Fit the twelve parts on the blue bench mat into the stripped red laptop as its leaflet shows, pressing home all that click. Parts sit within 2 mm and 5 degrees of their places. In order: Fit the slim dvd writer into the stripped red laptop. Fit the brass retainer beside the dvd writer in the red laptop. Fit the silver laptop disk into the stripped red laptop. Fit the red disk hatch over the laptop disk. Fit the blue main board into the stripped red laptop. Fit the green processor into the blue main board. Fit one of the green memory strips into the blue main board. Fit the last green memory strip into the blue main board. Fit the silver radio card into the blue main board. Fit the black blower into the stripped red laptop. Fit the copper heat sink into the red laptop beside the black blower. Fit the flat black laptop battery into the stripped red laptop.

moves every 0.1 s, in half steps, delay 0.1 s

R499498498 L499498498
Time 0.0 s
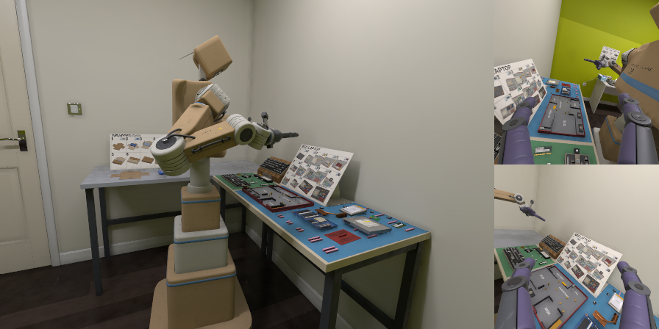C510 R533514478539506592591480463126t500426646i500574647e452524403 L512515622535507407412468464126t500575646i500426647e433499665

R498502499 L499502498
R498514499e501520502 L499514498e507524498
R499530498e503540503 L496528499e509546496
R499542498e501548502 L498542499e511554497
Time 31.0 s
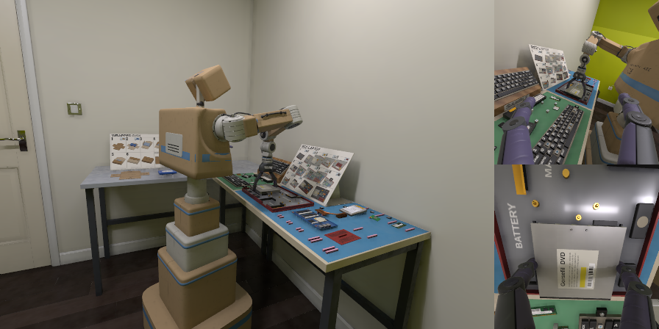C510 R531590561500600500410500457119t500432647i500568647e552493519 L462540649569507428433468433126t500575646i500426647e377530657

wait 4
R498498499500498500500
R500498500501498498500
hold
hold
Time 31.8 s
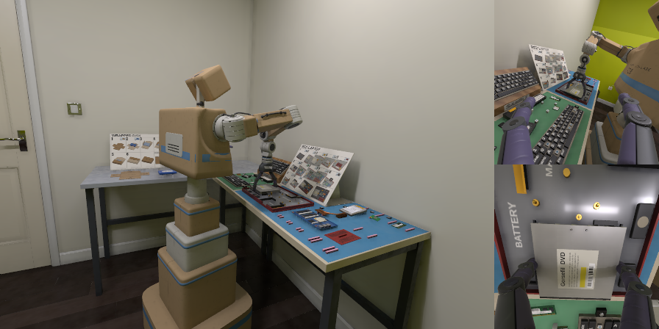C510 R531590561500600500410500457119t500432647i500568647e552493520 L462540649569507428433468433126t500575646i500426647e377530657

hold
R500500497
hold
R500498497
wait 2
R500498497500500500500t500521503i500468504
Rt500502501i500497501
Rt500498500i500502500
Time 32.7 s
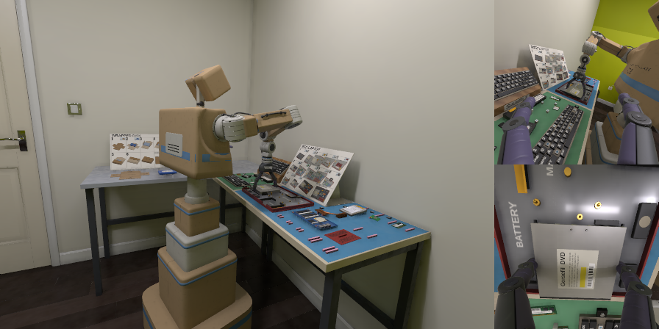C510 R531590561501600500410501457120t500432647i500568647e552493520 L462540649569507428433468433126t500575646i500426647e377530657

Rt500496500i500503500
Rt500494499i500505499
Rt500493499i500505499
R498498496t500495499i500502500
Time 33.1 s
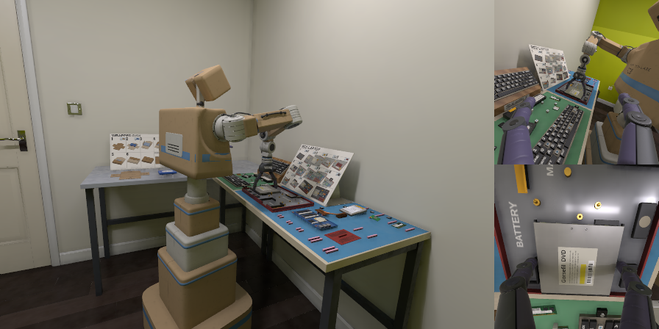C510 R531590561501600500410501457126t500428646i500573647e552493520 L462540649569507428433468433126t500575646i500426647e377530657

Rt500499500
Rt500501500i500499500
hold
Rt500501500
hold
R500494497
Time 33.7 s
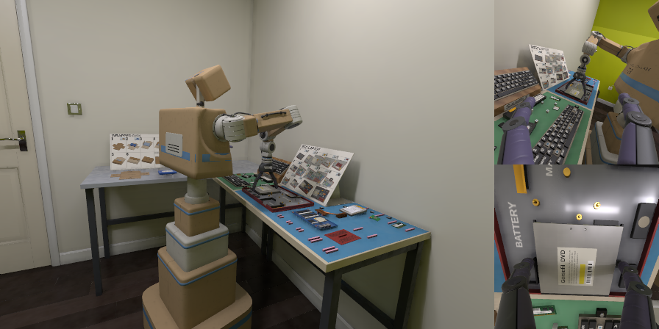C510 R531590561501600500410501457126t500424646i500575646e552493520 L462540649569507428433468433126t500575646i500426647e377530657

R498488496
R499478494
R499468494
R500468497
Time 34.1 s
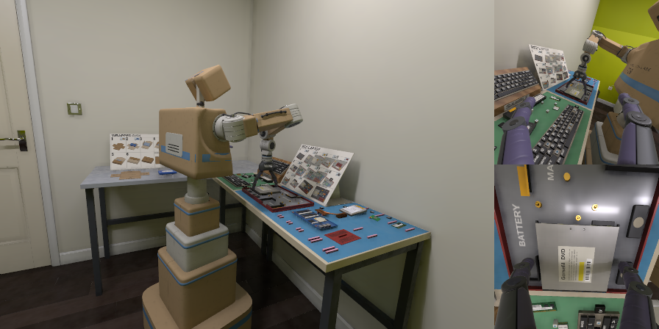C510 R531587560501600500410501457126t500425646i500575646e552492519 L462540649569507428433468433126t500575646i500426647e377530657

R498476499
R500484500
hold
hold
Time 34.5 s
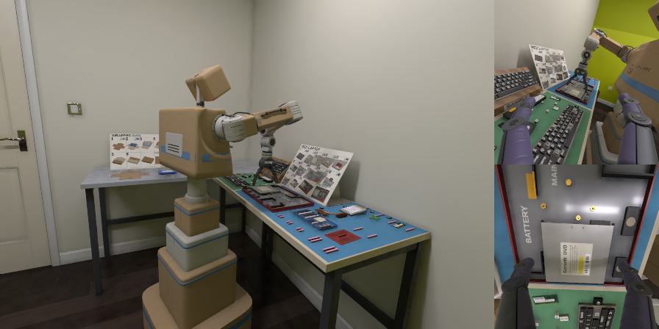C510 R531583561501600500410501457126t500425646i500575646e552488518 L462540649569507428433468433126t500575646i500426647e377530657

hold
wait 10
R500486497t500505500i500494500 L499500494507500495500t500496500i500505500
R501474496t500513500i500487500 L501506496516500490500t500488500i500512500e489486501
R508454493503502497500t500512500i500487500 L503512497532500482500t500488500i500512500
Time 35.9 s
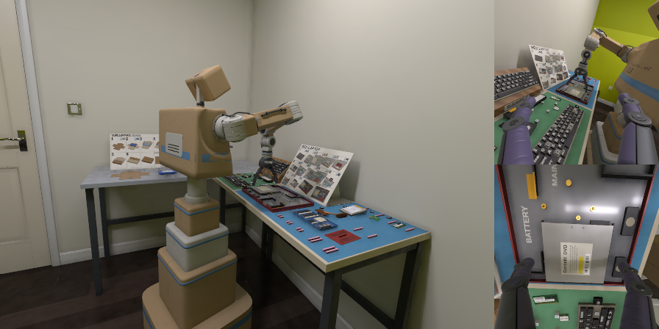C510 R531582561501600500410500457126t500426646i500573646e552488518 L462541649569507428433470432126t500574646i500427647e377530656

R520438491508506493500t500510500i500488500 L504516498545500472500t500490500i500511500e483482502
R547432484516514490500t500507500i500488500 L507520501556502466500t500493500i500511500e486482501
R574432478524524486500t500505500i500487500 L509522502566506463500t500495500i500511500
R596438477534530484500t500505500i500487500 L508522499570508461500t500495500i500511500
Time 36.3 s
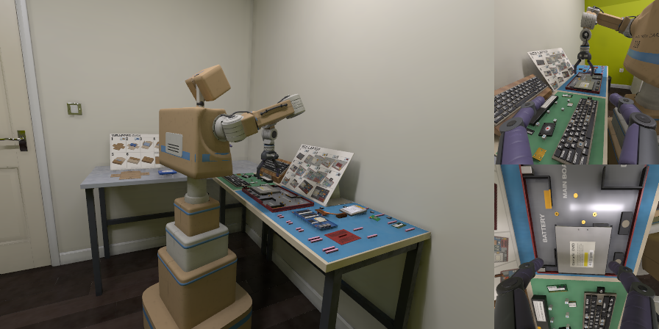C510 R536571559505600506408507462100t500441646i500557646e553480510 L463545649571516431430505429100t500559646i500442647e373526656

R606444477539532483500t500506500i500487500 L506520499569510463500t500494500i500511498
R606446477542532483500t500508500i500495500e513506385 L504518501570514464500t500493500i500511494
R600450478542530483500t500509500i500495500 L504516501569516466500t500492499i500512488
R597452478540528486500t500509500i500496500 L503516503570518467500t500492499i500512486
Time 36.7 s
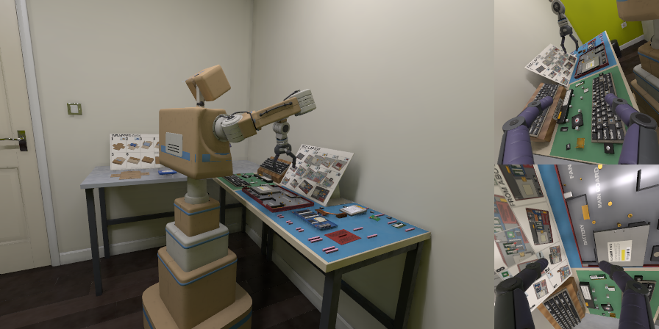C510 R558559555521593530404525488078t500448646i500542646e557479485 L465550650572530437434557452078t500552646i500457645e370522656

R586458480533522491500t500509500 L504516501568520470500t500492496i500511490
R571464483526516493500t500498500i500499500 L506516502569524471500t500492493i500504495
R555470486519512495500t500506499i500485498 L506518502569528471500t500491489i500503498
R537478489513508497500t500504500i500499500 L506518499567530474500t500488487i500503499
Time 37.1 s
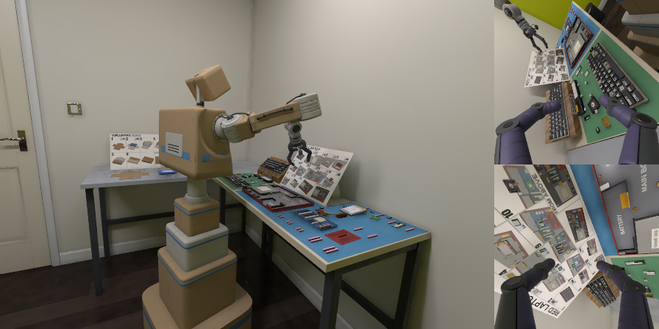C510 R577550552534581548406532512065t500457646i500539646e557485466 L466555651571544445448585500054t500541642i500470631e369520656

R523484493507504498500t500513499i500485498 L507516498567532477500t500490491
R511490496t500501500i500506501 L507514501567534477500t500494498i500503499
Rt500499500 L506514502566536479500t500497504i500513495
L504514501568538480500t500504502i500500501
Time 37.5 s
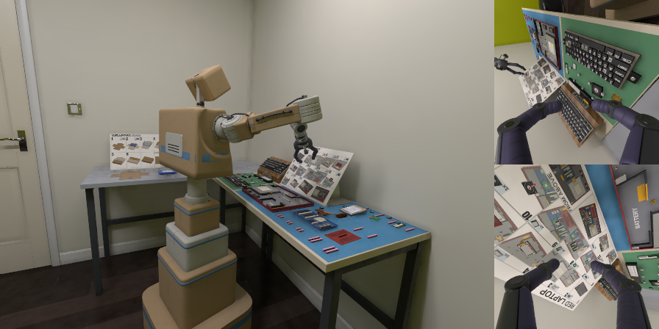C510 R583547550537578551407533517048t500465646i500529646e556488461 L467560651569556454470579553039t500529631i500473630e370518657

L503514500565540483500t500501497i500497501
L502516501565542486500t500499496
L502516501564544488500
L503516500563548489500
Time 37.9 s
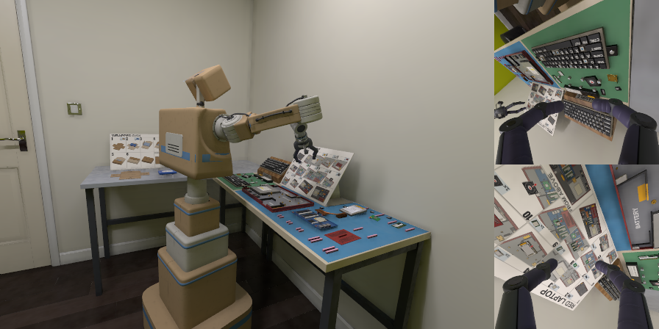C510 R583547550537578551407533518059t500462646i500538647e556487461 L468565653564568464501546589039t500529630i500474630e371518657

L504514501562548491500t500499500
L504514501562550493500
L503516500561552498500
L506516499558554498500
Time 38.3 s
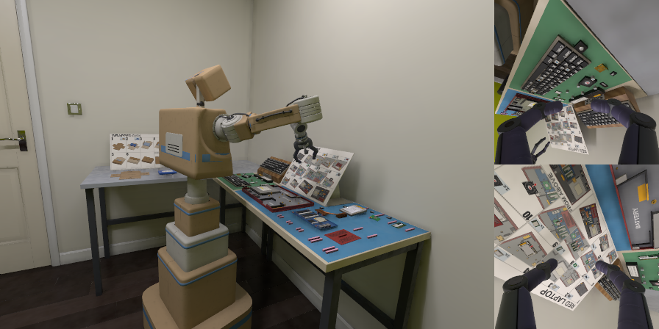C510 R583547550537578551407533518059t500462646i500538647e556487461 L469570654559577476538500593038t500528630i500473630e375518659

L507516501556554501500
L506516502556558504500
L506516502555558506500e541496510
L508516499553558507500e538486510
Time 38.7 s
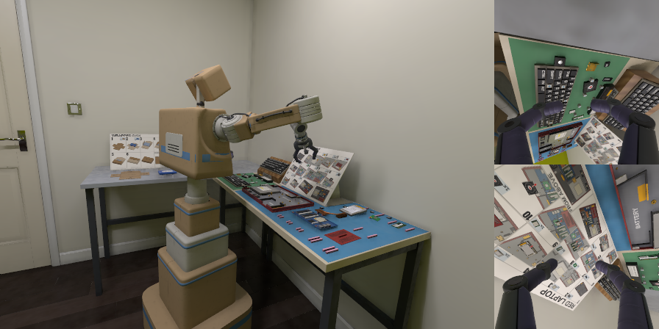C510 R583547550537578551407533518059t500462646i500538647e556487461 L470574656551585488571467562038t500528630i500473630e382519661

L508518499552560509500e541480510
L508518499550560512500e544474510
L508520499547562515500e548476508
L507522501546564516500e549474506
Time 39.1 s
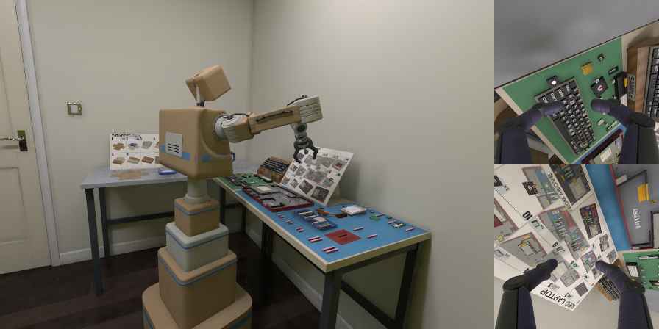C510 R583547550537578551407533518059t500462646i500538647e556488461 L472579657542591501590458510038t500528630i500473630e390515663

L506522502543562520500e553474504
L505522504542562521500e556476501
L505522504539560521500e555480498
L505520504531550520500e552476496
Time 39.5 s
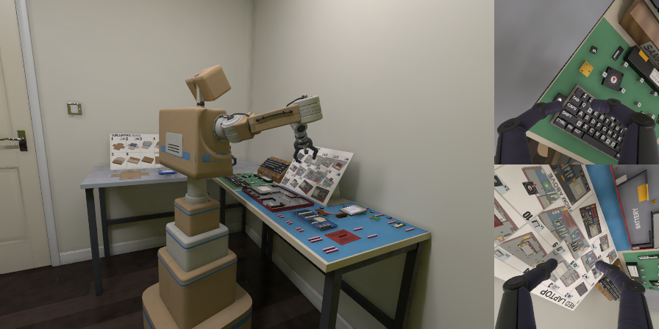C510 R583546550537578551407533518059t500462646i500538647e556487461 L474584658533594514586477455038t500528630i500473630e401509663

L503516503523540516500e541482497
Re500494503 L503510503516526513500
L500506500509516508500
L498502499505508504500
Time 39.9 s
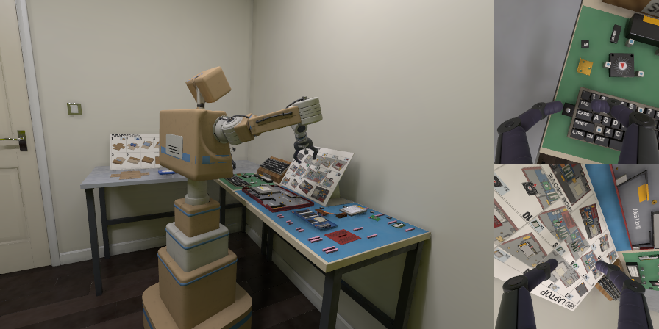C510 R583547550537578551407533518059t500462646i500538647e556488461 L475588659526594522569498428038t500528630i500473630e409505663

hold
hold
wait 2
L497496497
R497496500
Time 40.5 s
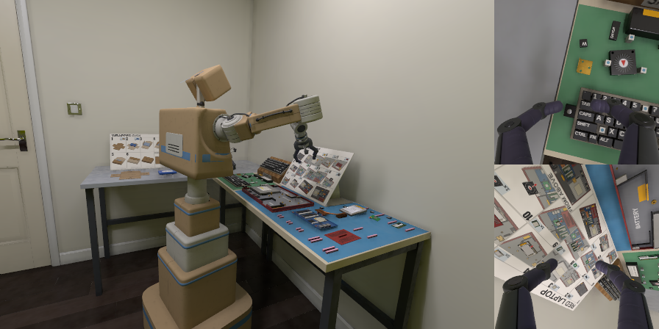C510 R583547550537578551407533518059t500462646i500538647e556487461 L475588659525594523567500425038t500528630i500473630e410505663

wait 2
R497498500
hold
B500503495
B499512482
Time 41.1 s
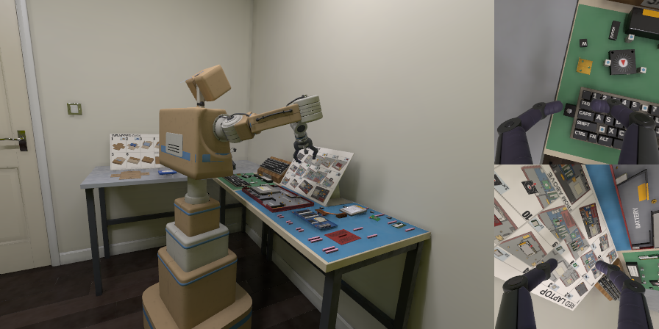C510 R583547550537578551407533518059t500462646i500538647e556487462 L475588659525594523567500425038t500528630i500473630e410505663

B498525464
L493498502 B497534450
B497538443
B497540442
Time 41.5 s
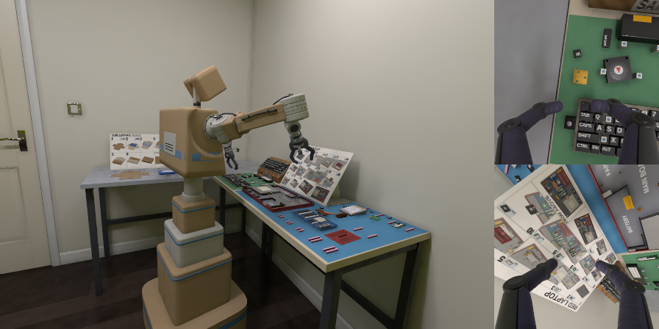C510 R576546542543578546410533528059t500462646i500538647e542487458 L481588663528594520557500418038t500528630i500473630e416505672

B497534450
B498524464
B499512483
hold
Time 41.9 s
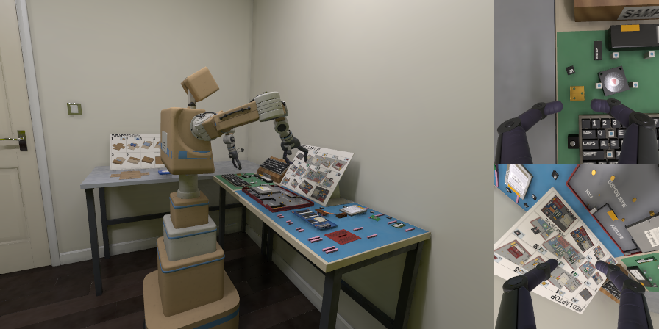C510 R567546534548578540414533540059t500462646i500538647e521487453 L489588666530594516546500411038t500528630i500473630e427505683

hold
hold
hold
L498498499
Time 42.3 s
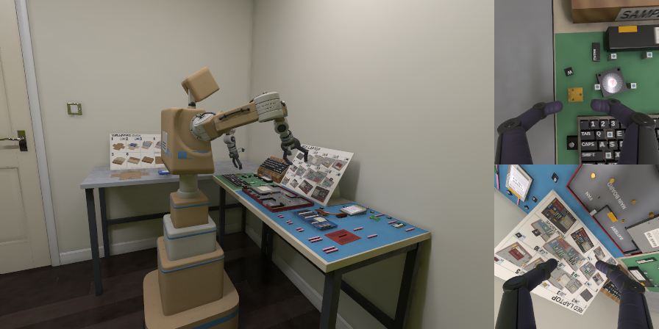C510 R567547533548578540414533540059t500462646i500538647e519487453 L489588665530594516546500411038t500528630i500473630e428505684

L498500495500502500500
L498504495
L499508497
L500508500
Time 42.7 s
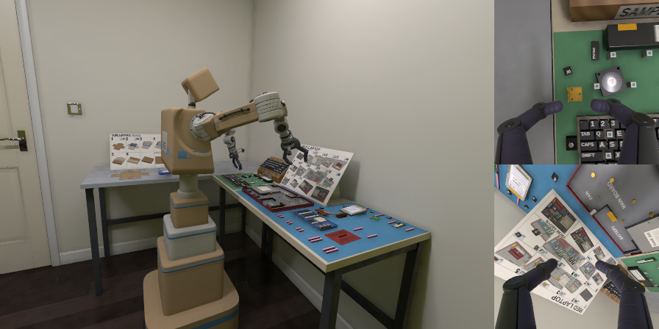C510 R567547533548578540414533540059t500462646i500538647e519487453 L489589664530594516545500411038t500528630i500473630e428505684

L498506499
L498504499
L498502499
L497502501
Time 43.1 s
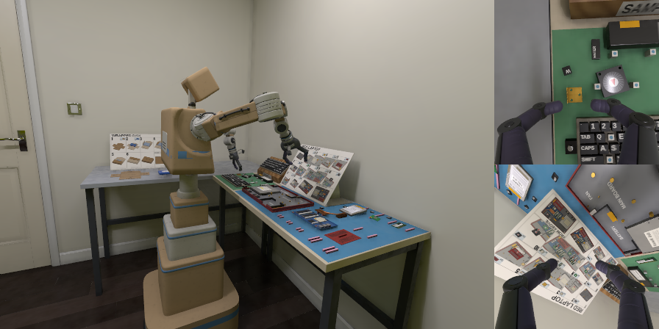C510 R567547533548578540414533540059t500462646i500538647e519487453 L489591664530594516545500411038t500528630i500473630e428506684

L496502500
hold
hold
L498498499
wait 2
L501504503
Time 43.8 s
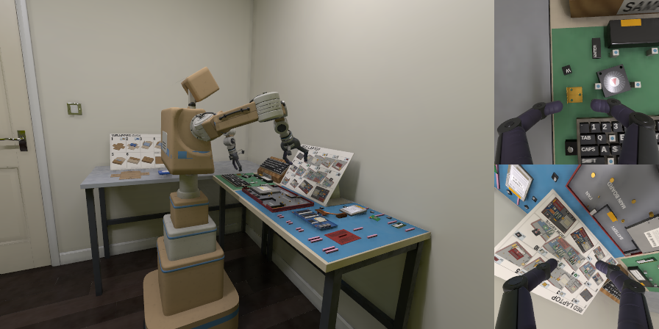C510 R567547533548578540414533540059t500462646i500538647e519487453 L489592664530594516545500411038t500528630i500473630e428507684

L504512506
L505524509
L506530507
L504526506
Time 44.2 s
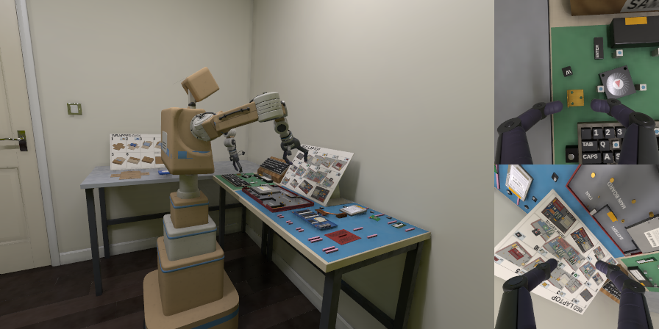C510 R567547533548578540414533540059t500462646i500538647e519487453 L490595666530594516545500411038t500528630i500473630e428509684

L501518503
L496510498
L496506498
hold
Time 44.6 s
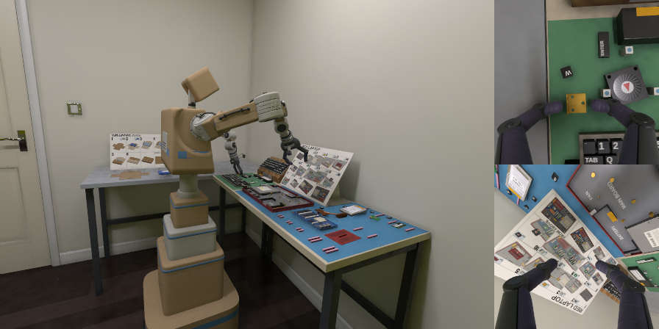C510 R567547533548578540414533540059t500462646i500538647e519487453 L491600666530594516545500411038t500528630i500473630e429512684

hold
hold
L498500499
hold
L498498499i500500501
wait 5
Lt500495500i500505500
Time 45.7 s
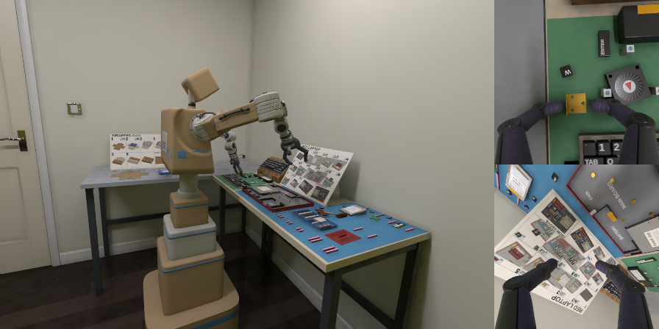C510 R567547533548578540414533540059t500462646i500538647e519487453 L491600666530594516545500411038t500527630i500473630e429512684

hold
hold
Lt500498500i500505500
Lt500498500
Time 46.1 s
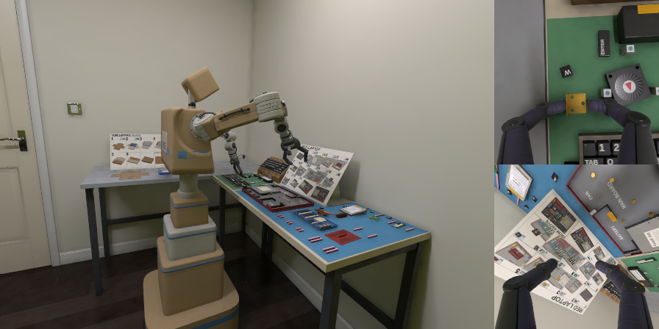C510 R567547533548578540414533540059t500462646i500538647e519487453 L491601666530594516545500411029t500523630i500477630e429512684

Lt500498500i500504500
L497500501t500497500i500504500
Lt500500499i500502499
Lt500499499i500504498
hold
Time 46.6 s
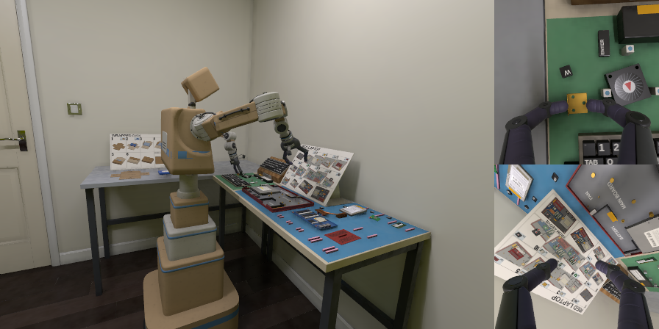C510 R567547533548578540414533540059t500462646i500538647e519487453 L491600666530594516545500411024t500522630i500481630e429512684

Lt500497499i500505498
L498498499i500504499
hold
hold
